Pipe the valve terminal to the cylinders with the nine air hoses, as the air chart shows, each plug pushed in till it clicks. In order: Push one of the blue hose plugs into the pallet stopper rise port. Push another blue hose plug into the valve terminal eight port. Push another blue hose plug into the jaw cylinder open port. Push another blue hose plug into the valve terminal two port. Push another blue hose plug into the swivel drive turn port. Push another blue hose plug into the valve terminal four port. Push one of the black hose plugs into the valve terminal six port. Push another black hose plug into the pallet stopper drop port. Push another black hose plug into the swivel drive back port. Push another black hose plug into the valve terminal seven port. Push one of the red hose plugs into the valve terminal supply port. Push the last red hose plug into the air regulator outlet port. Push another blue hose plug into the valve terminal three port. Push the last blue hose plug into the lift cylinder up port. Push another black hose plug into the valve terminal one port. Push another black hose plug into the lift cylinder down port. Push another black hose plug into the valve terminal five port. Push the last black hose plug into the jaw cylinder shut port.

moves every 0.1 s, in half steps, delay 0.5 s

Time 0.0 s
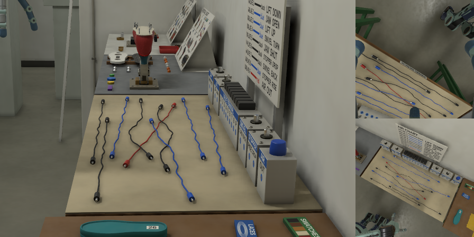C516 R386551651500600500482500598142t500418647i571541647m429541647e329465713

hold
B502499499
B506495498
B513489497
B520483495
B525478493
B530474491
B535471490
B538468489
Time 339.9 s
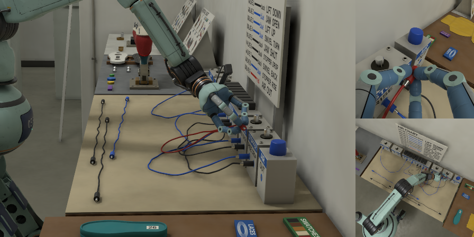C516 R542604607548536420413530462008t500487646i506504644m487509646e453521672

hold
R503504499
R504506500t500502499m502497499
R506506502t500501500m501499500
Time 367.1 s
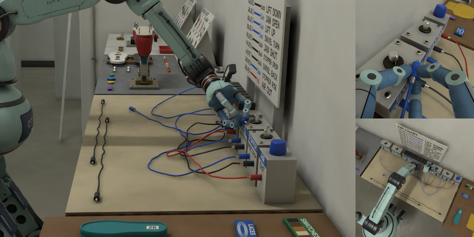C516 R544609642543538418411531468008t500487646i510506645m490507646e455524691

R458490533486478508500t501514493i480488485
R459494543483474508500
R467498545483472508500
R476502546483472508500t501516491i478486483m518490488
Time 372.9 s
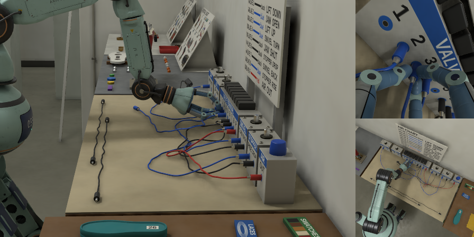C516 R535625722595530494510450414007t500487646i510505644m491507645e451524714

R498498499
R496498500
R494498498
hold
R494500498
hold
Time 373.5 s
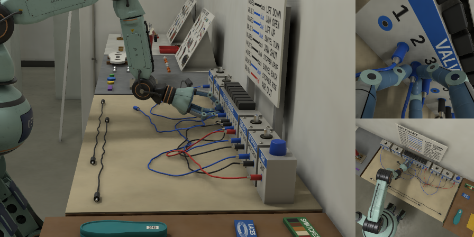C516 R534625722595530494510450414007t500487646i510505645m491507645e451524714

hold
R493498500
hold
hold
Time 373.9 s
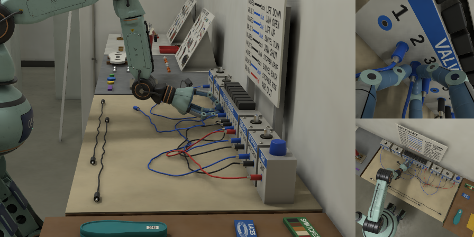C516 R534625721595530494510450414007t500487646i510505645m492507645e451523714

R496500500
R497502501t500515491i482491488m517488487
R490502501t500504497i495498497m503496496
R477500500t500496500i505503501m494502500
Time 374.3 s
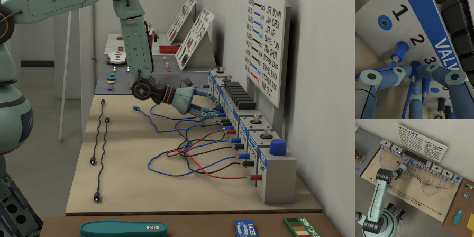C516 R534625721595529494510450414008t500487646i510505645m492507645e451523714

R456494498t500495501i506504502m492502501
R443484500500496500500t500495501i506504502m492502502
R457466504499484502500t500497501i503503501m492503502
R474450507496470502500i501501500m497501501
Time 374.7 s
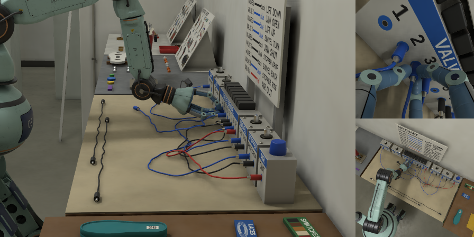C516 R534625721595529494510450414008t500486646i510505645m492507645e451524715

R484448507495464504500m500501500
R489454507495464504500m501500500
R492462509495464504500m501500500
R491470511496464502500
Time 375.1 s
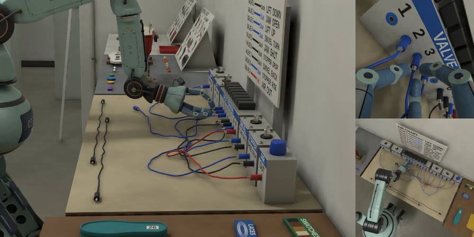C516 R526624721595530495511451414019t500482647i515508646m485508646e450520715

R486482510496464502500
R484490514495462504500
R480498516495462504500
R475500517495462504500
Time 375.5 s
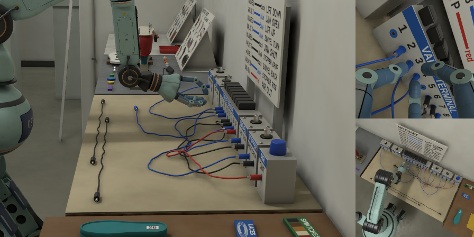C516 R522613724593532517532448421023t500481647i516509646m483510647e447508707

R471502520495462504500
R469502523495462504500
R469502523495462504500
R469502523495462504500
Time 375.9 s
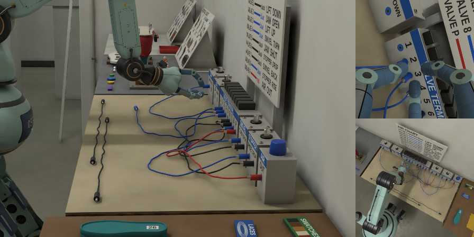C516 R518609727585535540553447434022t500481647i516509646m483510647e445502698

R468502525495464504500
R464502527495462504500
R461502528495462504500
R463502529495464504500
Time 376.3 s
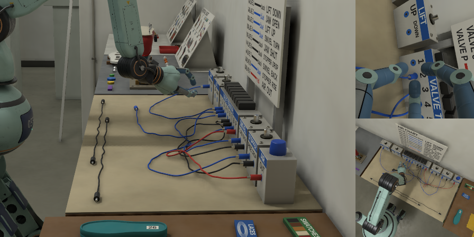C516 R512609732570539560570446453022t500481647i516509646m483510647e444501693

R464504531496464502500
R461506532496464502500
R459506531495464504500
R458506533495464504500
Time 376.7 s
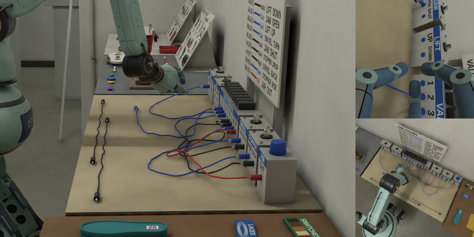C516 R502610739547544576583447479022t500481647i516509646m483510647e444500690

R455506533495464504500
R455506533495464504500
R458506533495462504500
R462508530495464504500
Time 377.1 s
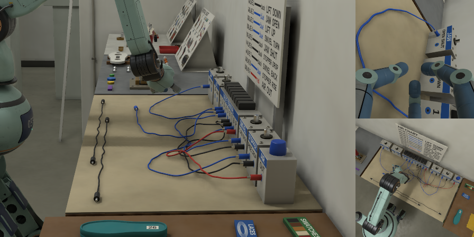C516 R493611746525547584586449504022t500481647i516509646m483510647e445501692

R462512530495464504500
R461516532495464504500
R461534532495466504500
R467552529496468502500
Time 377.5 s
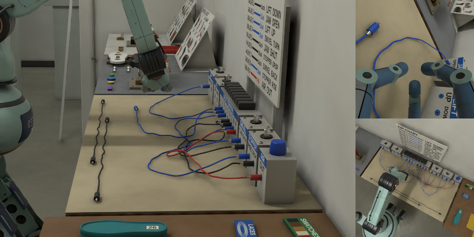C516 R484612753503551586583451526022t500481647i516509646m483510647e445502695

R472562525496472502500
R479560518496480502500
R488542511499488502500
R493524507500492500500
